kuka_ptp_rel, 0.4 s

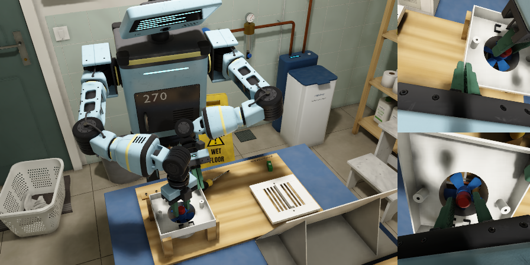R joints 91 12 -86 71 -100 89 -148, 528 -45 103, 0 0 -100, -45 89 0, 35. L joints 94 17 -106 117 -147 93 110, 453 37 115, 70 6 -71, 8 -100 0, 2. Torso joints 502. Base. Camera 1322 -148 988, -79 17 -59, 24 97 -3

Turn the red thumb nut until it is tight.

R: PTP_REL {A1 -0.01, A2 0.00, A3 0.00, A4 0.01, A5 -0.01, A6 -0.01, A7 -0.36}
R: GRIP(1.1)
L: GRIP(0.0)
